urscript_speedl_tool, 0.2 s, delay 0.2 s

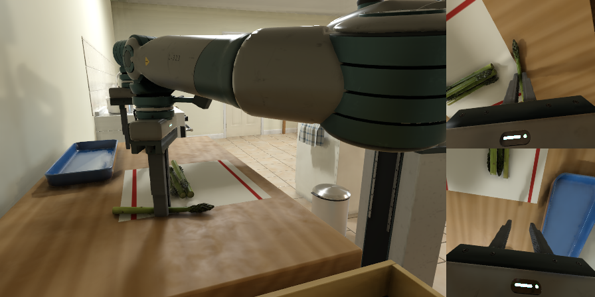R -256 175 775, 0 100 0, -95 0 -30, 50. L -116 221 447, 0 100 0, -2 0 -100, 10. Base. Camera 235, 0 24 97, 100 2 0

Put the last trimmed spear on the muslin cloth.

speedl(in_tool([0.000, 0.000, 0.000, 0.00, 0.00, 0.00]), a=5) # right
rq_move(155) # right
speedl(in_tool([0.000, -0.032, -0.056, 0.01, -0.01, 0.39]), a=5) # left
rq_move(237) # left
set_base([0.000, 0.000, 0.00])
